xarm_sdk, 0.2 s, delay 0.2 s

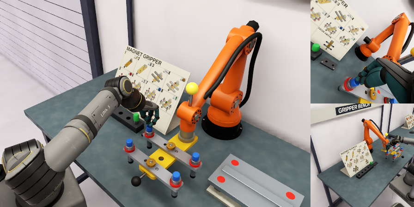R 455 -45 209, 0 0 -100, 100 -3 0, 0, tips 11 43 101, 18 37 104, 2 40 104. Base. Camera 105 -602 782, 45 67 -60, 83 -55 1
arm.set_servo_cartesian([454.6, -44.6, 209.1, 179.8, 0.2, 88.4])
arm.set_gripper_position(0)
arm.move_thumb(10.8, 42.7, 101.5)
arm.move_index(17.7, 37.4, 103.7)
arm.move_middle(1.8, 40.3, 104.0)
base.move(0.0, 0.0, 0.0)

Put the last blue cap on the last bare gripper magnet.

arm.set_servo_cartesian([454.0, -44.8, 200.0, 179.8, 0.2, 88.4])
arm.move_thumb(16.8, 64.2, 88.5)
arm.move_index(15.7, 21.9, 94.7)
arm.move_middle(3.8, 32.3, 100.0)
base.move(0.2, -0.2, 0.0)
